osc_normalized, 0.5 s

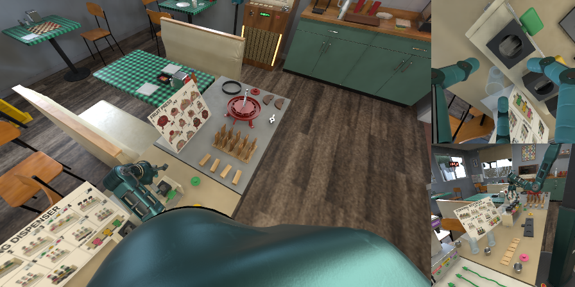R 466 116 208, 0 0 -100, -80 60 0, 76, tips 0 -46 152, 40 23 152, -40 23 152. Base. Head -25 55. Camera 95 -30 924, 52 -24 -82, -42 -91 0

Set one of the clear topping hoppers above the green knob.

[0.100, 0.239, -0.007, 0.000, 0.000, 0.496, 0.08, 0.000, 0.016, 0.000, -0.022, -0.008, 0.000, 0.020, -0.012, 0.000, 0.000, 0.000, 0.000, 0.000, 0.000]
